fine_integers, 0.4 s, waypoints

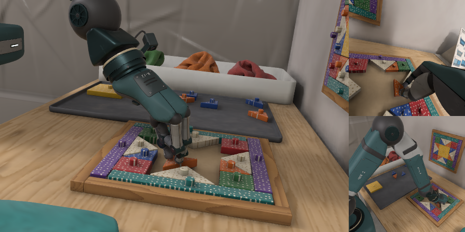R 552 -155 824, 21 22 -95, 73 -68 0, 0, tips 15 36 125, 16 57 125, 7 44 68. Base. Camera 586 -661 1033, -7 96 -28, 99 10 9
55240,-15546,82398,-27374,-11946,-4281,0,1509,3648,12468,1638,5723,12526,670,4382,6817,0,0,0

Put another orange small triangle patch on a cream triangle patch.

54720,-15778,82454,-27107,-13400,-3009,0,1552,3999,12359,1709,5280,12374,663,4381,6891,2,0,-2
